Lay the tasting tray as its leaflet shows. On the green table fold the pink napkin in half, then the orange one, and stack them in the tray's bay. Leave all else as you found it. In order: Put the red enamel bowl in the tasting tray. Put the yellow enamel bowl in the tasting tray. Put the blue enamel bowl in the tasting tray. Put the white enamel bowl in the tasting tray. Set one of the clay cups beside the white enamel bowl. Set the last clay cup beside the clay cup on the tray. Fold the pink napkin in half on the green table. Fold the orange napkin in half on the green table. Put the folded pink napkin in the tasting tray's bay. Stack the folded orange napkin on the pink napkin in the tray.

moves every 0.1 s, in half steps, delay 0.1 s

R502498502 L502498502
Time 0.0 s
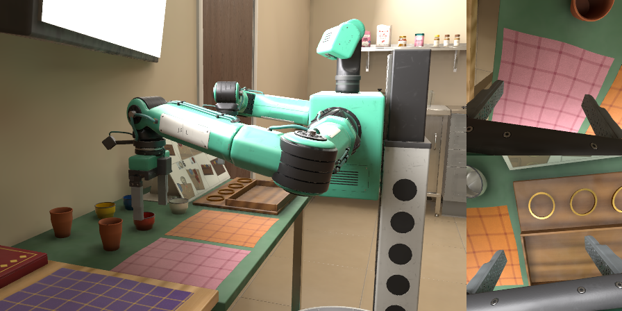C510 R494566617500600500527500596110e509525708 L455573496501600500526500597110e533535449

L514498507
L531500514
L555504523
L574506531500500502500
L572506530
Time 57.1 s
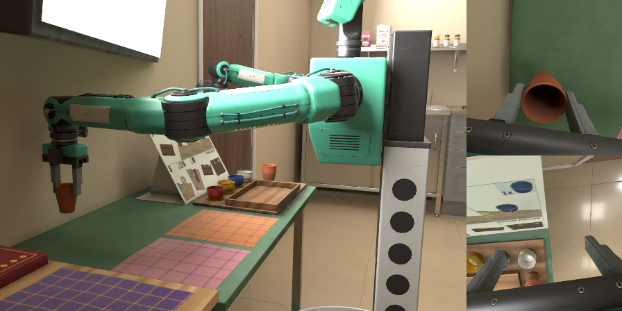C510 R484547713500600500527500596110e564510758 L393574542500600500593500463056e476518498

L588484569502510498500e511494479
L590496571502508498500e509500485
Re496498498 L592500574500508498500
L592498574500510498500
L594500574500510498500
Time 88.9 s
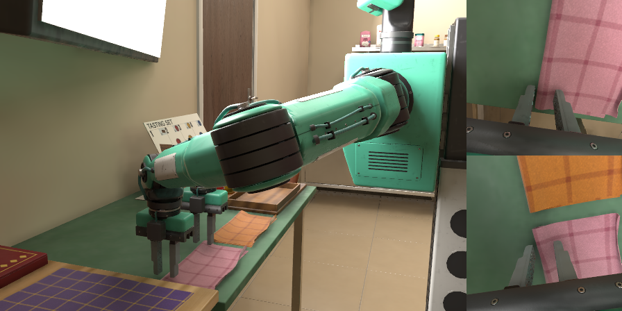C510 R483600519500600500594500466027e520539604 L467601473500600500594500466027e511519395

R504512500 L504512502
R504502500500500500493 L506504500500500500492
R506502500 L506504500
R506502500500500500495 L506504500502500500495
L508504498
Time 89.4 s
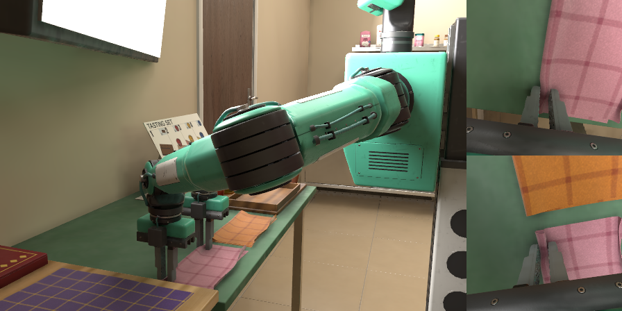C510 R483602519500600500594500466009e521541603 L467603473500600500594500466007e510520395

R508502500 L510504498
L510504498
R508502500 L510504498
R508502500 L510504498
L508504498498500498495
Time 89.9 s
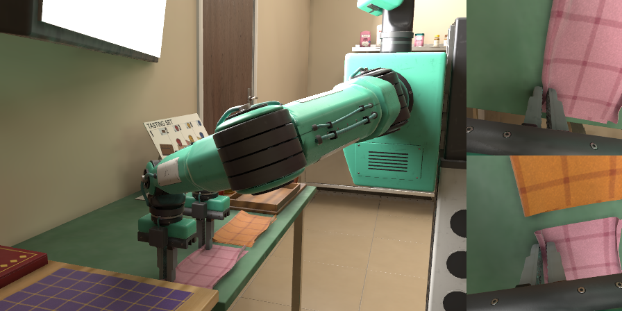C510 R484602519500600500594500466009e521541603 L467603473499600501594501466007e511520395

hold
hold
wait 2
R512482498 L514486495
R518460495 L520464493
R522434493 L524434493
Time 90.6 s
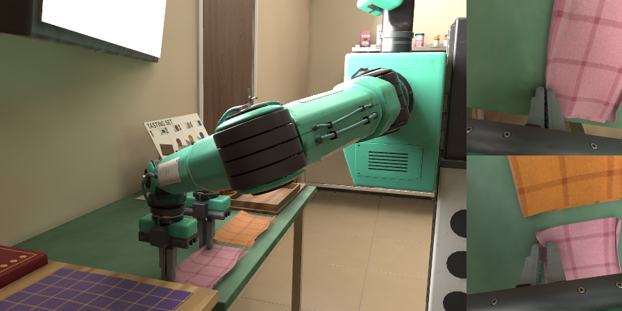C510 R485601518500600500594500466009e521541603 L468602472500600500594500466002e512520394

R528420495 L528418495
R530412499 L532410499
R532414505 L534410505
R537410517e495466518 L537408517
R541408528e499470532 L541408528
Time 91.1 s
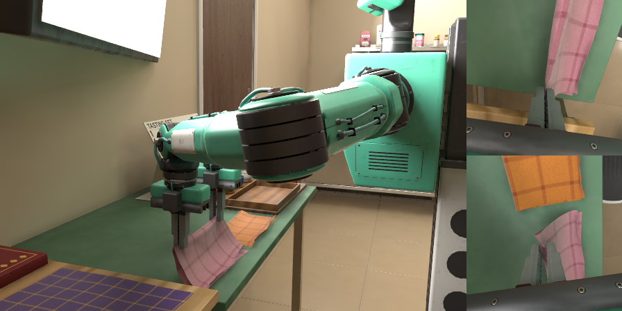C510 R492581517500600500594500466009e519531606 L475582471499600500594501466002e518514390

R544410542e500448546 L546410544
R546418554e502430556 L548420556
R549440572e513450576 L549444576
R548468588e523476587 L550470592e420496561
R546488600500502498500e534468601 L546488604
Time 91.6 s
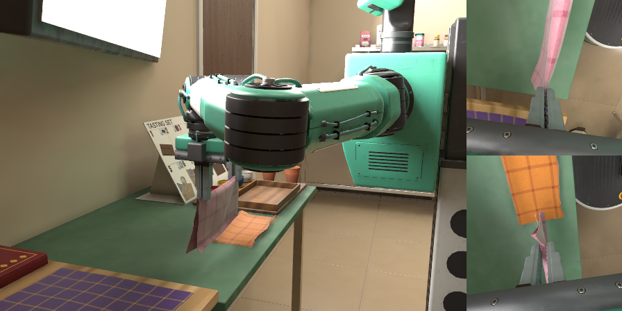C510 R503560529499600500594501466009e520518620 L487561484499600500594501466002e511512395

R544496604e542470602 L544496604
R544500604e550486602 L546500602
R546502604 L546500604
R546500604 L546500604
R544500604 L544500604
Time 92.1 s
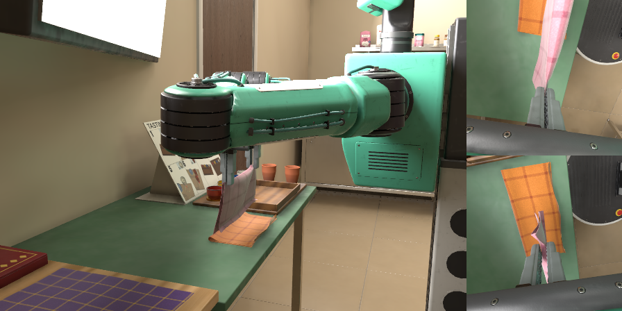C510 R515558556500600500594500465009e532514646 L498560511499600500594500466002e487513420

R544502604 L544500604500502498500
R544502602 L544500604e453500632
R546500604 L546500604e463498636
R546500602 L544500602e475498631
R544502602 L544500602
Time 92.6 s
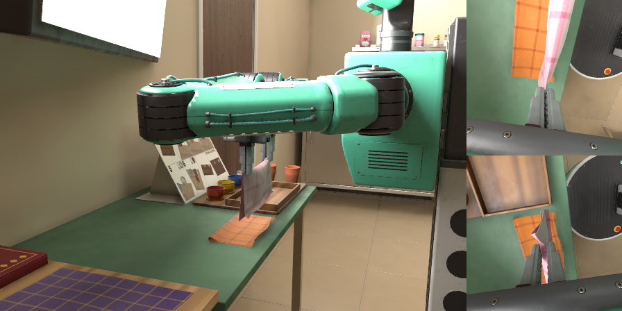C510 R526559583500600500594500465009e554514671 L510560539500600499594500465002e472513455

R542500602502502500500 L544498602
R544500602 L544500602
R544498602 L544500602
R544500600 L542500600
R544500600e641490530 L542500602502502500500
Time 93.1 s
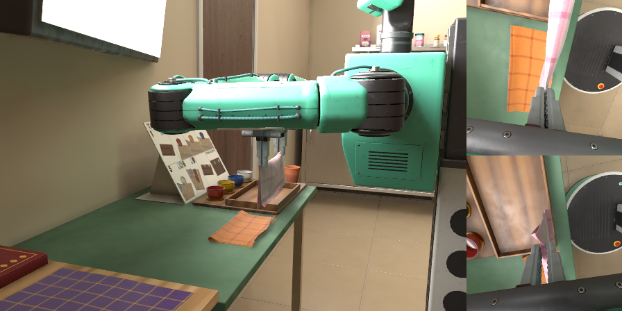C510 R538559611500600500594500465009e588515688 L521560567500600499594499465002e472513489

R544500600e637486517 L542498602
R542500600 L542500600
R538508593 L540506595
R531516581 L533514585
R510536552 L510534556
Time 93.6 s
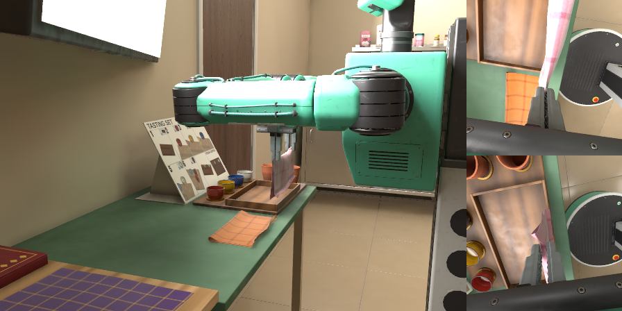C510 R549560638500600500594500465009e624512691 L533561594500600499593499464002e480513518

R485552525 L483552527
R462558511 L462560511e498526492
R454556512 L452558512
R453554516 L451556516
R455554516 L453554516
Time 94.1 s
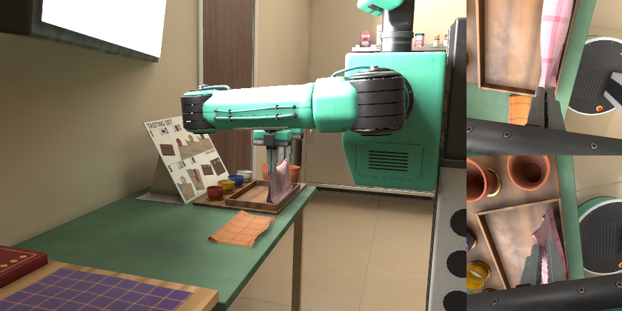C510 R544573647500600500594500465009e625515691 L528574604500600500593499464002e483519523

R457552516 L455552516
R457548514 L457552514
R460546512 L461548514502500502500
R464544511 L462544512
R472538509 L470538509
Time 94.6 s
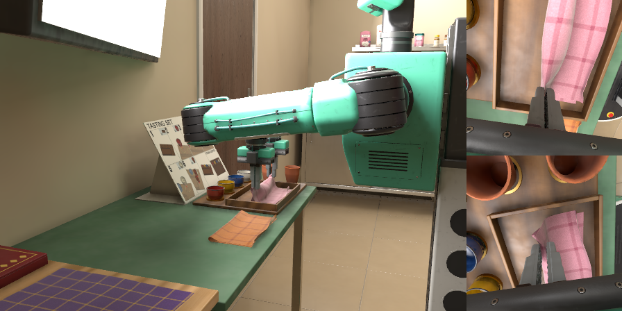C510 R532588651500600500594500465009e615521691 L516589609500600500593500464002e484526522

R476528507 L476530507
R488514502 L486516503
R496504498
hold
hold
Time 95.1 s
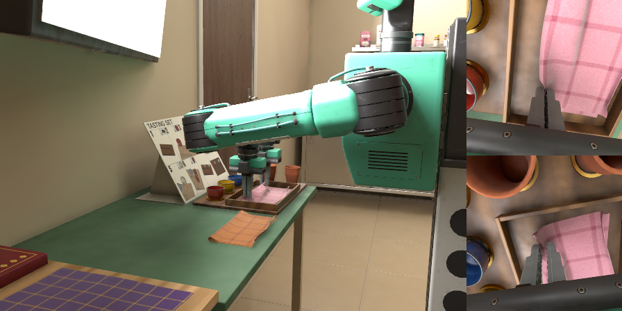C510 R527594653500600500593500464009e611524691 L511595611500600500593500464002e484530522

hold
hold
hold
R500496498 L500498496
hold
hold
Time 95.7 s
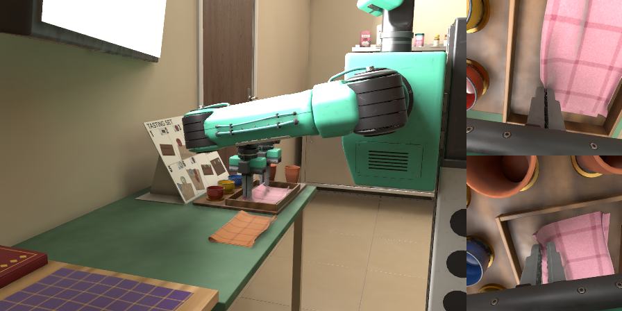C510 R527594653500600500593500464009e611524691 L511595610500600500593500464002e484530521

hold
R498498498500500500505 L498498498500500500512
R494498500 L494496500
R486496503 L484496503
R478494507 L478494507
R472490509 L474490509e500488506
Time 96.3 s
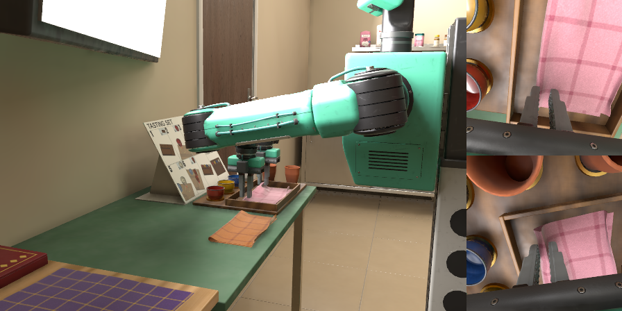C510 R526594654500600500593500465014e609524690 L509595611500600500593500464014e484530521

R472482507 L474482509
R482470505 L482472505
R492462496 L492464496
R493474470 L493472470
R488490440e458500494 L490488440
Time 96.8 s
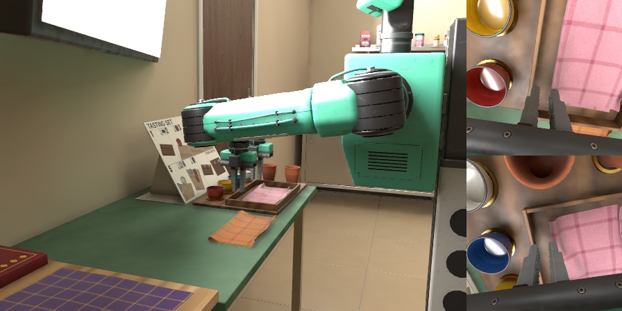C510 R520589656500600500593500464014e606524690 L503590613500600500593500464014e483526522

R481498415e444508490 L483498413
R480498403 L480500399500498500500
R482500395 L482498395
R480498395500498500513 L482498395500498500513
R478498395 L482498393e478490399
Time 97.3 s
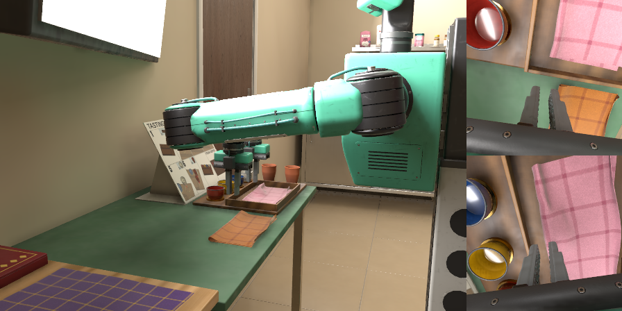C510 R515588635500600500593500465014e591527687 L499589591499600500594501465014e475525501

R478498397 L482500393
R480498397 L480498395
R480498395500498500500 L480498395498498498500
R480498395e414512449 L480496395
R480498397 L482498397
